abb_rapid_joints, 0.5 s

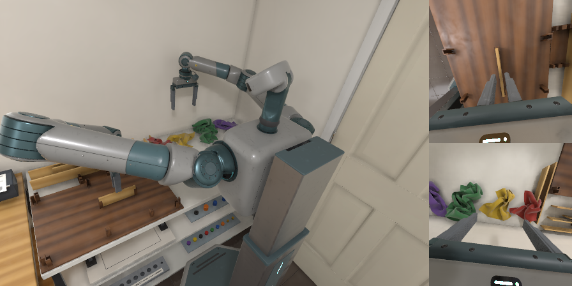R joints 99 16 -86 68 -85 99 -127, 718 -80 251, 0 0 -100, 0 100 0, 128. L joints -41 117 19 129 91 -58 -36, 432 407 84, 0 0 -100, 100 1 0, 24. Torso joints 682. Base. Camera -352 576 855, 63 -55 -56, -59 -80 12
T_ROB_R: MoveAbsJ [98.9,15.8,-85.9,67.6,-84.6,99.3,-127.5], vmax, fine, tool0;
T_ROB_R: g_MoveTo 128.0;
T_ROB_L: MoveAbsJ [-41.1,117.1,19.3,129.1,90.8,-58.0,-36.2], vmax, fine, tool0;
T_ROB_L: g_MoveTo 24.0;
Set_torso [682.1];
Set_base [0.0,0.0,0.0];

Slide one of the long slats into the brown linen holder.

T_ROB_R: MoveAbsJ [99.2,15.7,-85.8,67.3,-84.5,99.6,-127.6], vmax, fine, tool0;
T_ROB_L: MoveAbsJ [-44.1,120.0,22.2,122.5,95.6,-57.2,-41.5], vmax, fine, tool0;
Set_torso [678.3];
Set_base [0.1,0.1,0.0];
